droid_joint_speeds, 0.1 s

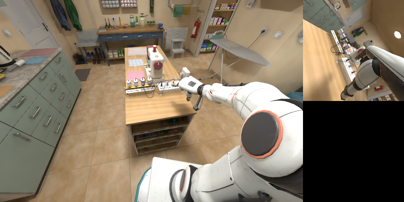R joints 15 -2 129 -79 -51 54, 613 40 172, 52 8 -85, 50 78 37, 99, tips 22 -16 175, 21 148 176, 9 61 105, -14 57 94, -30 55 85. Torso joints 480. Camera 20 169 686, 67 10 -74, 16 -99 0

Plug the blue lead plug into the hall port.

[-0.21, -0.44, 0.35, -0.11, 0.54, 0.36, 0.28, 0.000, 0.000, 0.000, 0.000, 0.000, 0.000, 0.000, 0.000, 0.000, 0.000, 0.000, 0.000, 0.000, 0.000, 0.000, 0.000]
